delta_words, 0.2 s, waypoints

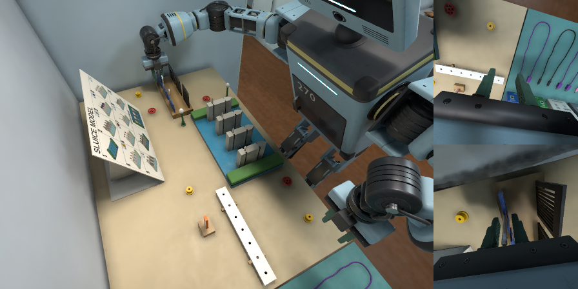R -276 687 935, 0 100 0, 90 0 44, 24. L 281 525 165, 1 100 0, 44 0 -90, 41. Base. Camera 757, 1 79 61, 100 -1 0

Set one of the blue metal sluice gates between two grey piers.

R right 0 close 22 L right 0 B500500500
